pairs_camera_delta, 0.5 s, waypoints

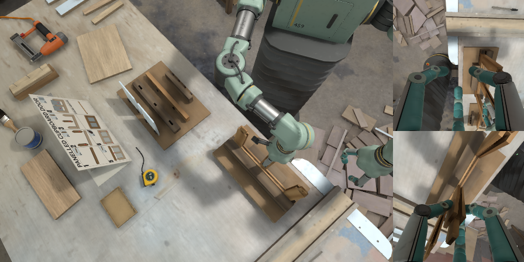R 279 99 912, 1 36 93, 76 -60 23, 14, tips 0 -20 147, 7 10 142, -8 10 142. L 505 120 793, 4 34 94, -34 89 -30, 46, tips 0 31 147, 26 -15 146, -27 -16 146. Base. Camera 1157, -4 -34 -94

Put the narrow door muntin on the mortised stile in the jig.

R: position x=+0 y=+2 z=+5 grip=-14 thumb thumb_x=+0 thumb_y=+21 thumb_z=-11 index index_x=-3 index_y=-14 index_z=-5 middle middle_x=+2 middle_y=-13 middle_z=-5 | L: position x=+0 y=+0 z=+0 rotation rx=+0.0 ry=+0.1 rz=+0.0 grip=-1 thumb thumb_x=+0 thumb_y=+0 thumb_z=+0 index index_x=+0 index_y=+0 index_z=+0 middle middle_x=+0 middle_y=+0 middle_z=+0 | base forward=+0 left=+0 turn_left=+0.0
